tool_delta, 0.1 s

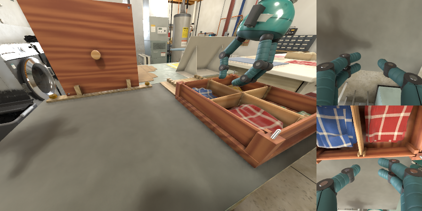R 195 84 278, -22 98 -1, 34 6 -94, 33, tips 0 -25 145, 12 24 146, -12 24 147. L -313 135 108, 0 100 0, 43 0 -90, 31, tips 0 25 146, 12 -23 146, -12 -24 147. Base. Head -30 32. Camera 247, 0 53 85, 100 0 0

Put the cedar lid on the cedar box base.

R453473512506479505499t500500500i500500500m500500500 L500500500500500500499t500500500i500500500m500500500 B500500500 E501500
